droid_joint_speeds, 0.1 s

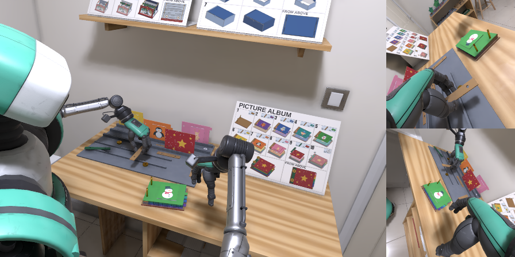R joints 75 27 -59 94 87 -79 -27, 481 19 168, -1 -2 -100, 6 100 -2, 86, tips 16 -4 124, 24 97 126, 6 97 125, -10 41 66, -21 39 60. L joints -21 65 32 103 96 -69 -49, 413 441 68, 2 -1 -100, -72 69 -2, 15, tips 15 -32 124, 23 -62 125, 6 -62 125, -10 -43 56, -22 -42 51. Torso joints 241. Base. Camera 147 -502 679, 42 78 -45, 89 -44 8

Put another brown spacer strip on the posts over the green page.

[0.01, 0.00, 0.00, 0.00, 0.00, 0.00, 0.01, 0.11, 0.000, 0.000, 0.000, 0.000, 0.000, 0.000, 0.000, 0.000, 0.000, 0.000, 0.000, 0.000, 0.000, 0.000, 0.000, 0.05, 0.20, -0.17, 0.68, -0.24, 0.22, 0.86, 0.99, 0.000, 0.000, 0.000, 0.000, 0.000, 0.000, 0.003, -0.009, -0.001, 0.000, 0.000, 0.000, 0.000, 0.000, 0.000, -0.002, 0.000, 0.000, 0.00]
